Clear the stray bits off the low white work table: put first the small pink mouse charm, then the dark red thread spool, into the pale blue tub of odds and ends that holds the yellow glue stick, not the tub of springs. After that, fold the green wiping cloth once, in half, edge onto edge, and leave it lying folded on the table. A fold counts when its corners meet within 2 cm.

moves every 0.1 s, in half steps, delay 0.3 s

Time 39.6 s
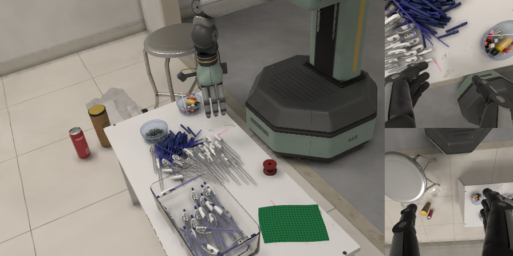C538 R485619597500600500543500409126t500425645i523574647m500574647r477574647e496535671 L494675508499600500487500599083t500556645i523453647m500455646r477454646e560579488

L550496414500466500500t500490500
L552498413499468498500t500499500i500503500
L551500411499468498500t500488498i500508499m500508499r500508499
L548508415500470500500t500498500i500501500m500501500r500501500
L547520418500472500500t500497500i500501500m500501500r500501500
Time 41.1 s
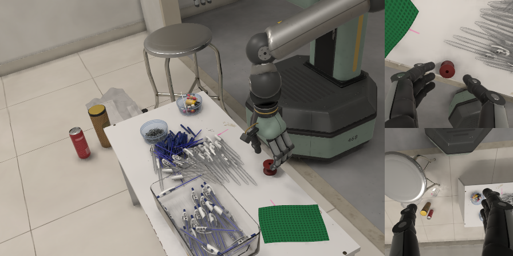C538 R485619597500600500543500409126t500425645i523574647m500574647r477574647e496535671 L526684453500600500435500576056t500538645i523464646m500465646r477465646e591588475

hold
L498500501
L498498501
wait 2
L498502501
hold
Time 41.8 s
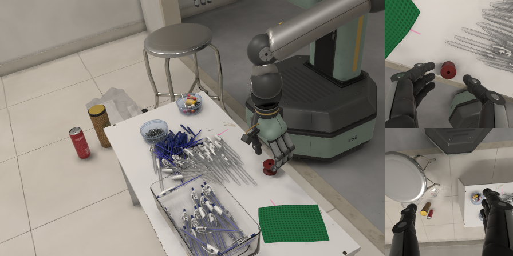C538 R485619597500600500543500409126t500425645i523574647m500574647r477574647e496535671 L527684453500600500435500576056t500538645i523464646m500465646r477465646e591588475

L498504501t500498500i500502500m500501500r500501500
L499518503t500495500i500505500m500505500r500505500
L499534503t500495500
L501538502t500495500i500505500m500505500r500505500
L501534502t500495500i500505500m500505500r500505500
L498526501t500495500i500505500m500505500r500504500
L498518501t500495500i500505500m500505500r500504500
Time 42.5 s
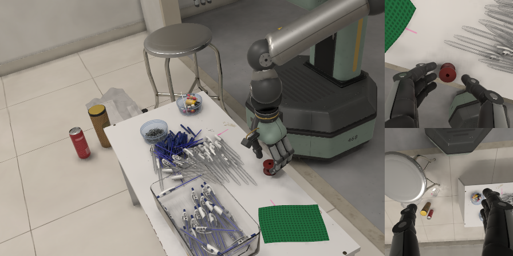C538 R485619597500600500543500409126t500425645i523574647m500574647r477574647e496535671 L527689453500600500435500576048t500534645i523468647m500469646r477469646e591589474

Lt500494500i500505500m500504500r500504500
Lt500494500i500505500m500504500r500504500
Lt500494500i500505500m500504500r500504500
Lt500494500i500505500m500504500r500504500
Lt500494500i500505500m500504500r500504500
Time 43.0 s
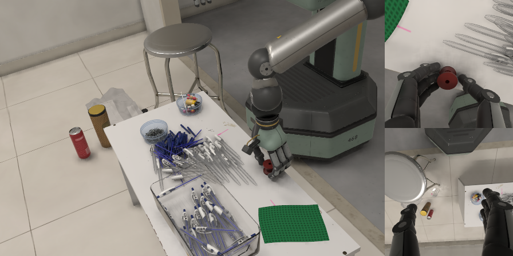C538 R485619597500600500543500409126t500425645i523574647m500574647r477574647e496535671 L527694453500600500435500576034t500527645i523476646m500475646r477475646e590592474

Lt500494500i500505500m500504500r500504500
Lt500500499i500505500m500499500r500504500
Li500505500m500499500r500504500
Lt500501500i500505500r500504500
Li500505500r500504500
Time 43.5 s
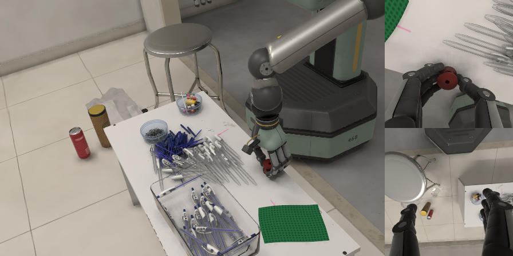C538 R485619597500600500543500409126t500425645i523574647m500574647r477574647e496535671 L527694454500600500435500576024t500520645i523482647m500479647r477480646e590592474

Li500505500r500504500
Li500505500r500504500
Li500505500r500504500
Li500505500r500504500
Lr500504500
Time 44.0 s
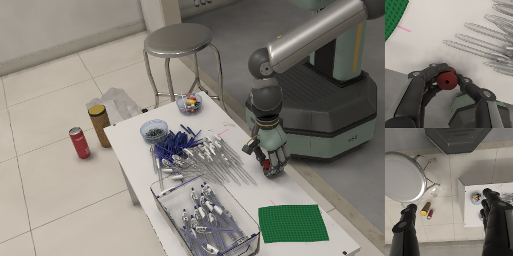C538 R485619597500600500543500409126t500425645i523574647m500574647r477574647e496535671 L527694454500600500435500576026t500521645i523490647m500478647r477486646e590592474

L500500500r500504500
L500498500r500504500
L498496501r500504500
L498490501t500495498i500502499m500502499r500501499
L496478502t500491497i500504498m500505499r500502499
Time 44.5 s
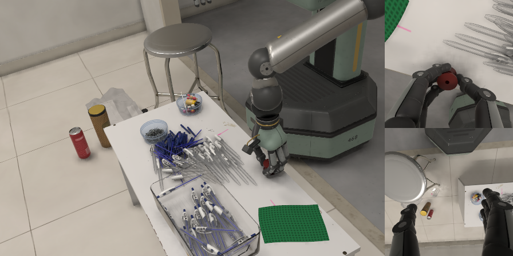C538 R485619597500600500543500409126t500425645i523574647m500574647r477574647e496535671 L527693453500600500435500576026t500521645i523495647m500478647r477492646e590592474

L495464503
L492448506500504500500r500502499
L487438515500508500500m500505499r500503499
L473438537499516498500
L458446556501526497500i500502500e477464511
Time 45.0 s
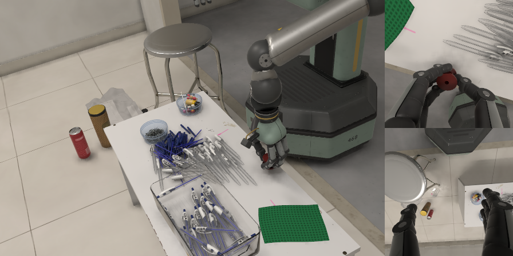C538 R485619597500600500543500409126t500425645i523574647m500574647r477574647e496535671 L526687454500600500436500576022t500518644i523498646m500479647r477493646e591590474

L446466572502530499500e462470514
L441486581500530500500
L440498584500532500500
L439500585502532499500
L441500586502530499500
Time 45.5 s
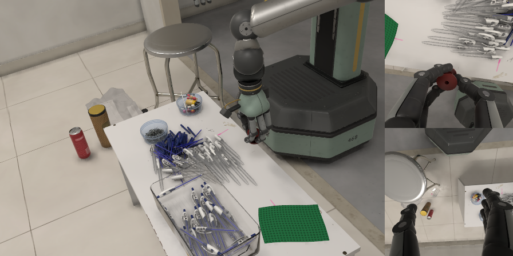C538 R485619597500600500542500409126t500425645i523574647m500574647r477574647e496535671 L516673467500600500452500588022t500518644i523498646m500479647r477494646e587582476

L440498584500530500500
L440500584500530500500
L439500585500530500500e436488537
L440500584500530500500e438488541
L439500585500532500500e434492547
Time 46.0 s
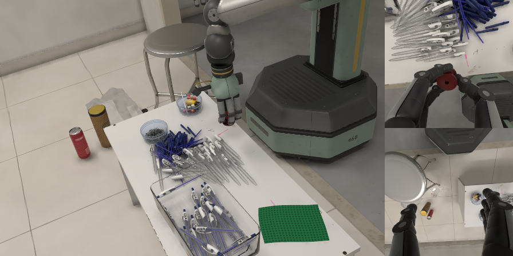C538 R485619597500600500543500409126t500425645i523574647m500574647r477574647e496535671 L502673488500600500477500597022t500518644i523498646m500479647r477494646e571580482

L439502585500532500500e436494551
L440504584500530500500
L440510584500530500500m500506498
L443514580501528502500
L447518574501518502500
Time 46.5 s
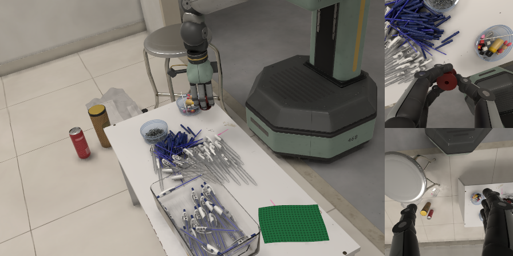C538 R485619597500600500543500409126t500425645i523574647m500574647r477574647e496535671 L485673511500600500506500600022t500518644i523498646m500479647r477494646e552578494

L454520562
L465518548
L473514537500500500500
L483512524
L489508514
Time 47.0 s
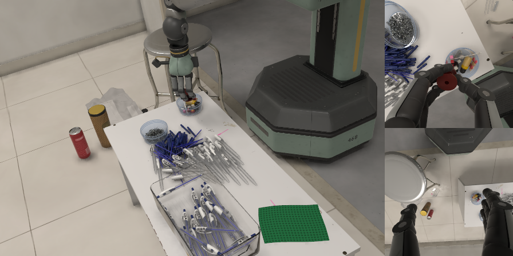C538 R485619597500600500543500409126t500425645i523574647m500574647r477574647e496535671 L470677533500600500525500597021t500518644i523499646m500479646r477494646e537580510

hold
hold
hold
hold
hold
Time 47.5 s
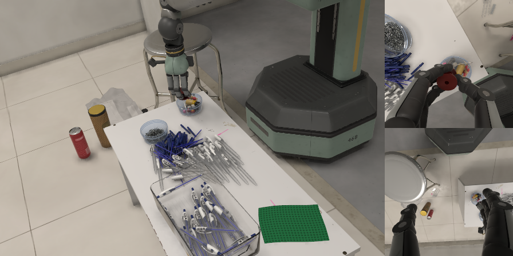C538 R485619597500600500543500409126t500425645i523574647m500574647r477574647e496535671 L467678537500600500525500597021t500518644i523499646m500479646r477494646e533582515

L497504499
hold
L500504500
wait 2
L499514503
L501526502
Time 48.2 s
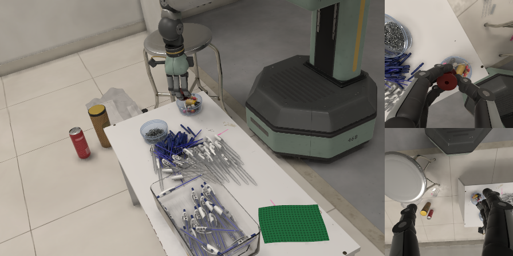C538 R485619597500600500543500409126t500425645i523574647m500574647r477574647e496535671 L467679537500600500525500597021t500518644i523499646m500479646r477494646e533582515

L501530502
L501526502
L501522502
L501518502
hold
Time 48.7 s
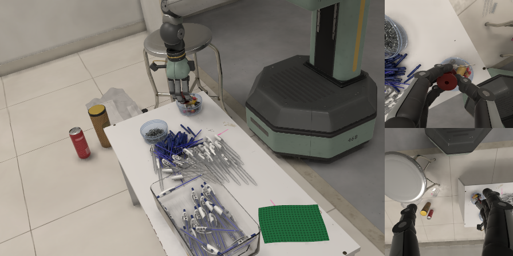C538 R485619597500600500543500409126t500425645i523574647m500574647r477574647e496535671 L467682538500600500525500597021t500518644i523499646m500479646r477494646e532585515

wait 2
Lt500497499i500499500m500503499r500502499
L497500499t500499500i500501500m500501500r500501500
Lt500501500i500499500m500499500r500499500
L498500501t500501500
Lt500501500i500498500m500499500r500498500
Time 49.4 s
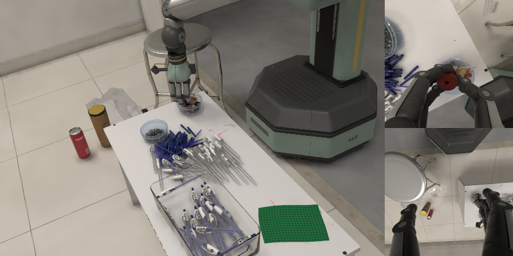C538 R485619597500600500543500409126t500425645i523574647m500574647r477574647e496535671 L468686538500600500525500597022t500518644i523498646m500479646r477494646e532586515

Lt500501500i500498500m500499500r500498500
L500500500t500505500i500493500m500495500r500494500
L500498500t500509500i500485500m500492500r500485500
L499488498t500512500i500480500m500489500r500479500
L499478498t500513500i500480501m500489500r500481501
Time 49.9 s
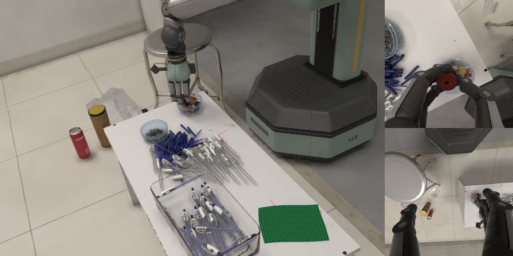C538 R485619597500600500543500409126t500425645i523574647m500574647r477574647e496535671 L467685538500600500525500597025t500520645i523497646m500477647r477492646e532586515

L500464496t500513500i500480501m500488500r500485501
L504456494t500513500i500483500m500488500r500489500e510462497
L506460490t500513500i500486500m500488500r500489500e513454498
L506468488t500509500i500491500m500492500e512464497
L503484492t500504500m500497500
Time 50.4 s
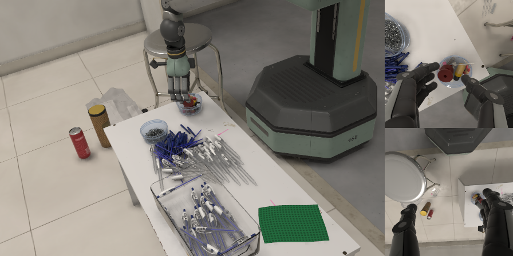C538 R485619597500600500543500409126t500425645i523574647m500574647r477574647e496535671 L468680537500600500525500597054t500534645i523473647m500463647r477469647e533583514

hold
L500502500t500499500m500502500
Lt500498500i500499500m500503500
L502502495500498500500m500503500
L516504473503490501500t500499500m500503500
L533502449505480502500m500503500
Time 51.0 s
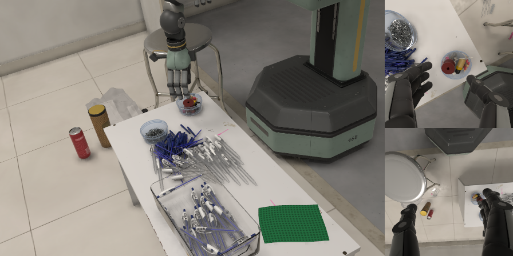C538 R485619597500600500543500409126t500425645i523574647m500574647r477574647e496535671 L469673535500600500525500597075t500545645i523459647m500453647r477459647e535576514

L547502427507472505500
L554502419508468507500
L559504414509466505500
L559504414509464505500
L558504412509464505500
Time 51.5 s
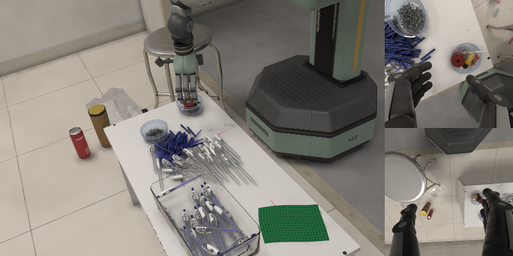C538 R485619597500600500543500410126t500425645i523574647m500574647r477574647e496535671 L476673525497600503512498599070t500544645i523458647m500457647r477459647e544576503

L559502410509466505500
L558502412509466505500
L558502412507464505500
L556502413507464505500
L556502413509466505500e587514474
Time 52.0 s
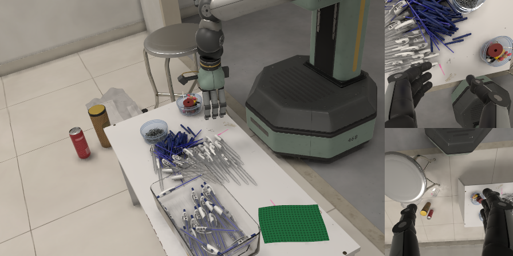C538 R485619597500600500543500409126t500425645i523574647m500574647r477574647e496535671 L492673502490599509480489597069t500544645i523458647m500457647r477459647e568580483

L558502412509466505500e590510479
L558502412507464505500
L556502413507466505500
L556502413507466505500
L556502413507466505500
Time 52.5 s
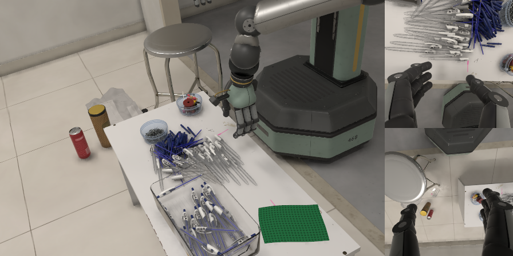C538 R485619597500600500543500409126t500425645i523574647m500574647r477574647e496535671 L508673478480597512450480584069t500544645i523458647m500457647r477459647e593584475

L558502412507464505500
L557502415509466505500
L556502413509466505500
L554502414507466505500
L558502412507464505500
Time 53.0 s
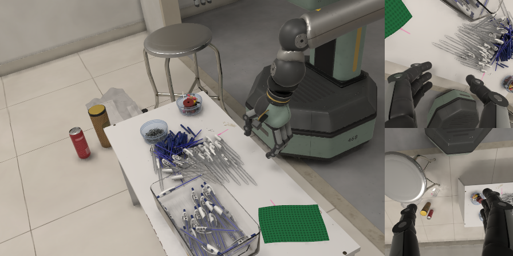C538 R485619597500600500543500409126t500425645i523574647m500574647r477574647e496535671 L524673454471595511427471562069t500544645i523458647m500457647r477459647e612590473

L558506412507464505500
L554512414507464505500
L553524415507464505500
L551536420507466505500
L544546430506472504500e488506497
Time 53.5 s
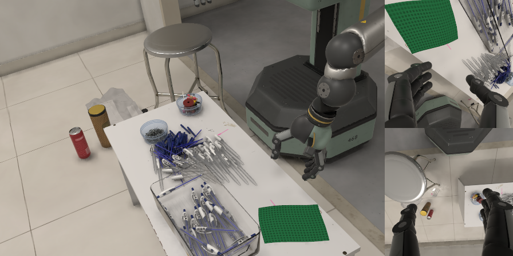C538 R485619597500600500543500409126t500425645i523574647m500574647r477574647e496535671 L540673431462592508414462533069t500544645i523458647m500457647r477459647e621594474

L536548441504478503500e481512498
L523538456501488502500
L520532468
L510518480
L505510491
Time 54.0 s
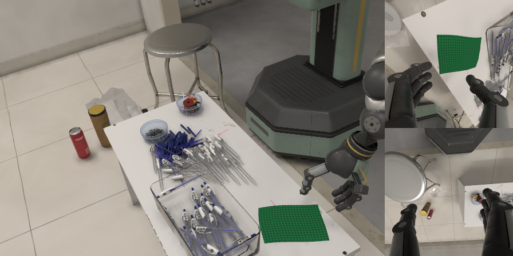C538 R485619597500600500543500409126t500425645i523574647m500574647r477574647e496535671 L553682410456590503410456505069t500544645i523458647m500457647r477459647e618597474

L501506497
hold
hold
hold
L500500500
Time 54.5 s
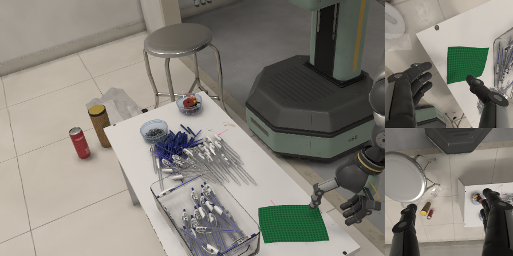C538 R485619597500600500543500409126t500425645i523574647m500574647r477574647e496535671 L556687406456590502410456504069t500544645i523458647m500457647r477459647e614599473

hold
L500500500
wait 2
L498516501499498498500
L498532501
L498540501499498498500
L498538501
L498532501499498498500
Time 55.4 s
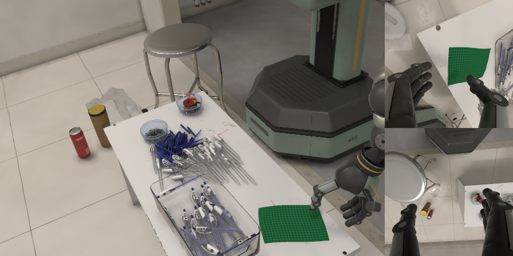C538 R485619597500600500543500409126t500425645i523574647m500574647r477574647e496535671 L556690406457590501410457503069t500544645i523458647m500457647r477459647e614600473

L498522501
hold
L500504500
hold
hold
